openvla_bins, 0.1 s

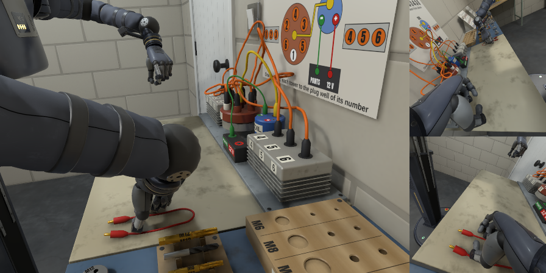R -124 156 506, -28 91 31, -14 -36 92, 9, tips 18 30 107, 18 65 108, 7 43 73, -10 40 65, -21 39 57. L -173 -175 948, -8 96 28, -53 -28 80, 11, tips 17 -29 106, 18 -65 107, 7 -44 74, -10 -40 66, -22 -39 59. Base. Camera 321, -6 -93 -37

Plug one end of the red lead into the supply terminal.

128 128 128 128 128 128 37 128 128 128 128 128 128 128 128 128 128 128 128 128 128 129 128 128 128 128 128 128 29 128 128 128 128 128 128 128 128 128 128 128 128 128 128 128 128 128 128
